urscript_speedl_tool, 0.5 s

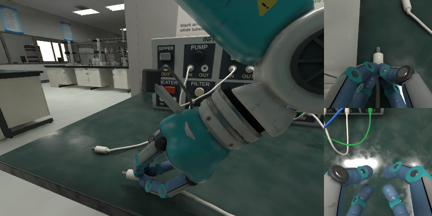R 469 -31 138, 18 82 54, 49 40 -77, 22, tips 0 -18 123, 18 0 123, 0 18 123, -18 0 123. L -25 156 161, -66 71 23, -24 -50 83, 2, tips 0 6 123, 6 0 124, 0 -10 124, -10 0 124. Base. Head 19 19. Camera 196, 0 33 95, 100 0 0

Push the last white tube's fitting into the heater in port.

speedl(in_tool([0.000, 0.000, 0.000, 0.00, 0.00, 0.00]), a=5) # right
rq_move(209) # right
set_thumb([0.000, 0.000, 0.000]) # right
set_index([0.000, 0.000, 0.000]) # right
set_middle([0.000, 0.000, 0.000]) # right
set_ring([0.000, 0.000, 0.000]) # right
speedl(in_tool([-0.011, 0.112, 0.014, -0.02, -0.01, 0.03]), a=5) # left
rq_move(255) # left
set_thumb([0.000, 0.001, 0.001]) # left
set_index([0.003, 0.000, 0.001]) # left
set_middle([0.000, -0.003, 0.000]) # left
set_ring([-0.003, 0.000, 0.000]) # left
set_base([0.000, 0.000, 0.000])
set_head([0.00, 0.00])
